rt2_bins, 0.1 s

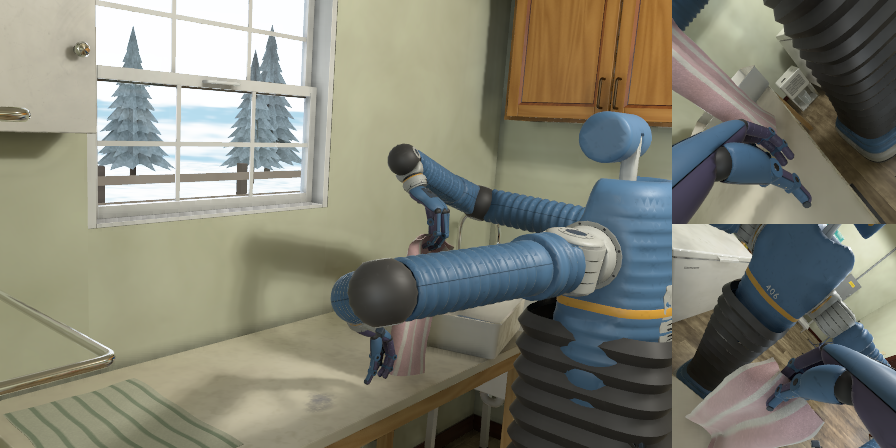R 418 177 392, 3 1 -100, -100 0 -3, 0, tips 15 36 143, 23 50 143, 6 51 143, -11 43 138. L 432 355 71, 0 0 -100, -1 100 0, 46, tips 15 -11 144, 23 -72 142, 6 -72 142, -11 -72 138. Camera -521 1585 703, 66 -73 -16, -73 -68 5

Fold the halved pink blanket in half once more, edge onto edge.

0 122 128 133 128 128 128 255 128 128 128 128 128 128 128 128 128 128 128 128 128 128 128 128 128 128 156 128 128 128 128 128 128 128 128 128 128 128 128
